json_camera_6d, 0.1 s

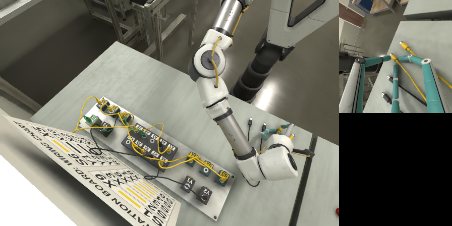R 467 77 706, 54 -24 81, -40 77 50, 25, tips 0 -22 199, 15 9 199, -14 9 199. Base. Camera 688, -2 -46 -89
{"arm": {"position": [0.467, 0.077, 0.706], "rotation": [0.740, 0.592, -0.319, -0.399, 0.769, 0.499], "gripper": 0.025, "thumb": [0.000, -0.022, 0.199], "index": [0.015, 0.009, 0.199], "middle": [-0.014, 0.009, 0.199]}, "base": [0.000, 0.000, 0.000]}

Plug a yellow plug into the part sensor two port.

{"arm": {"position": [0.468, 0.077, 0.706], "rotation": [0.740, 0.591, -0.320, -0.399, 0.769, 0.499], "gripper": 0.020, "thumb": [0.000, -0.022, 0.198], "index": [0.012, 0.007, 0.200], "middle": [-0.011, 0.006, 0.200]}, "base": [0.000, 0.000, 0.000]}
